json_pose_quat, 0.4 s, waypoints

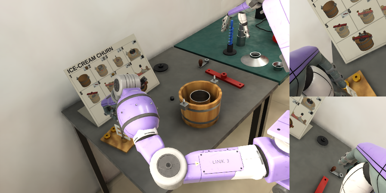R 540 -214 1076, 0 0 -100, 100 0 0, 96, tips 15 -12 123, 21 106 124, 4 106 125, -13 107 122. L 649 373 930, 0 0 -100, -97 -24 0, 8, tips 15 -33 124, 24 -54 126, 6 -57 126, -10 -40 66. Base. Camera -17 679 1557, 66 -44 -61, -64 -76 -14
{"right": {"position": [0.540, -0.214, 1.076], "rotation": [0.000, 0.707, 0.707, 0.000], "gripper": 0.096, "thumb": [0.015, -0.012, 0.123], "index": [0.021, 0.106, 0.124], "middle": [0.004, 0.106, 0.125], "ring": [-0.013, 0.107, 0.122]}, "left": {"position": [0.649, 0.373, 0.930], "rotation": [0.001, -0.788, 0.616, -0.001], "gripper": 0.008, "thumb": [0.015, -0.033, 0.124], "index": [0.024, -0.054, 0.126], "middle": [0.006, -0.057, 0.126], "ring": [-0.010, -0.040, 0.066]}, "base": [0.000, 0.000, 0.000]}

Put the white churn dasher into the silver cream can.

{"left": {"gripper": 0.000, "thumb": [0.016, -0.049, 0.119], "index": [0.022, -0.045, 0.122], "middle": [0.005, -0.048, 0.122], "ring": [-0.010, -0.040, 0.063]}}
